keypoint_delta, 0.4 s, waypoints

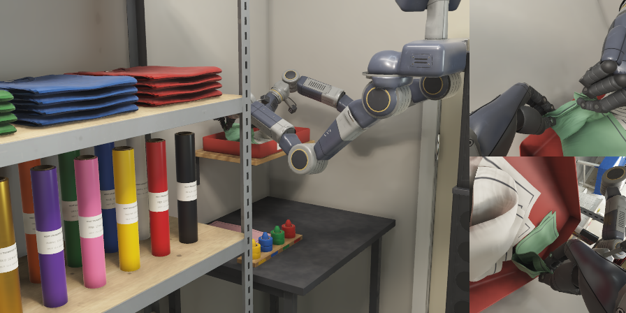R 35 357 2101, -91 41 9, 10 41 -91, 0, tips 17 38 126, 25 52 125, 9 51 127, -10 43 56, -22 42 51. L -35 355 2058, -10 81 57, 45 55 -70, 0, tips 15 -39 125, 25 -51 126, 5 -49 126, -10 -43 56, -22 -42 51. Base. Camera 1490, 0 22 97, 100 2 0

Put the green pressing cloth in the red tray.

R530512473499504475505508479t501528489i496490496m496486492r500500500l501499501 L519503477519518463513521473t502473489i496511495m500513493r500500500l500500500 B500500500
